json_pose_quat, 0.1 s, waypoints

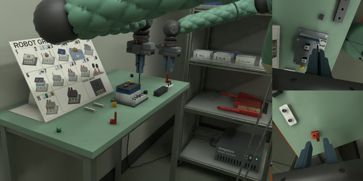R 776 -111 874, 0 0 -100, 98 21 0, 26. L 656 179 931, 0 -1 -100, -92 -40 0, 3. Base. Camera -242 906 1224, 74 -59 -32, -61 -79 4
{"right": {"position": [0.776, -0.111, 0.874], "rotation": [0.002, -0.628, -0.778, -0.001], "gripper": 0.026}, "left": {"position": [0.656, 0.179, 0.931], "rotation": [0.002, 0.837, -0.547, 0.002], "gripper": 0.003}, "base": [0.000, 0.000, 0.000]}

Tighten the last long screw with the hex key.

{"right": {"position": [0.776, -0.111, 0.875]}, "left": {"position": [0.657, 0.179, 0.931], "rotation": [-0.001, 0.683, -0.731, -0.001], "gripper": 0.000}}
